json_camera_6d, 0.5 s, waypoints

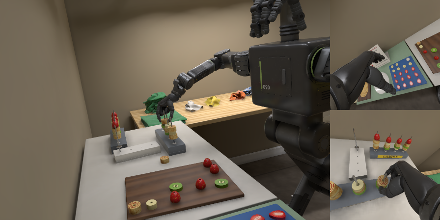R 1 49 1357, 0 99 -13, -94 5 33, 20, tips 15 22 124, 16 71 125, 6 44 66, -10 42 58, -21 41 53. L 230 -166 537, 13 96 23, 92 -20 33, 96, tips 15 12 123, 21 -106 124, 4 -106 125, -13 -107 122, -28 -104 102. Base. Camera 480, -13 -96 -23
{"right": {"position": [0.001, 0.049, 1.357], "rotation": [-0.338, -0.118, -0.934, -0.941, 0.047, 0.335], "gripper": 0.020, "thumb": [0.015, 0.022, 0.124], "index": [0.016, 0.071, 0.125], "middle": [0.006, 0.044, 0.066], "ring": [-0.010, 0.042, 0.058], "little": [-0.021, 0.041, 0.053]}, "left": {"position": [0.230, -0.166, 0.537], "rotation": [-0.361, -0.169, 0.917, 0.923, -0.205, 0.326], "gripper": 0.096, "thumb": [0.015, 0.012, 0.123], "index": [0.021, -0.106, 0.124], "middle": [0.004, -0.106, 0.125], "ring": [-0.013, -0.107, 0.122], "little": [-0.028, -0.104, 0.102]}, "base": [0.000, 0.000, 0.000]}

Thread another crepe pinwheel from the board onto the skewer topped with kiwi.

{"right": {"position": [0.001, 0.055, 1.358], "rotation": [-0.338, -0.117, -0.934, -0.941, 0.045, 0.335], "gripper": 0.025, "thumb": [0.015, 0.019, 0.124], "index": [0.015, 0.075, 0.125], "middle": [0.006, 0.044, 0.066], "ring": [-0.010, 0.042, 0.058], "little": [-0.022, 0.041, 0.052]}, "left": {"position": [0.231, -0.166, 0.537], "rotation": [-0.361, -0.170, 0.917, 0.923, -0.205, 0.326], "gripper": 0.096, "thumb": [0.015, 0.012, 0.123], "index": [0.021, -0.106, 0.124], "middle": [0.004, -0.106, 0.125], "ring": [-0.013, -0.107, 0.122], "little": [-0.028, -0.104, 0.102]}, "base": [0.000, 0.000, 0.000]}
